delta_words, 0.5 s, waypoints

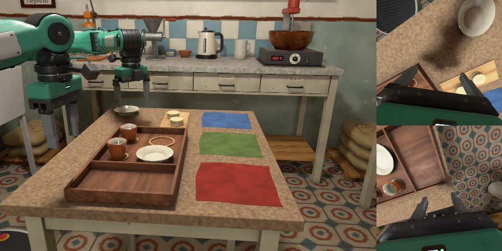R -261 232 576, 0 100 0, -22 0 -97, 60. L -195 271 1020, 0 100 0, 68 0 73, 110. Base. Camera 373, 0 34 94, 100 -1 0

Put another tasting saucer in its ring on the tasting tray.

R right 0 L left 56 down 10 away 154 tipaway 0
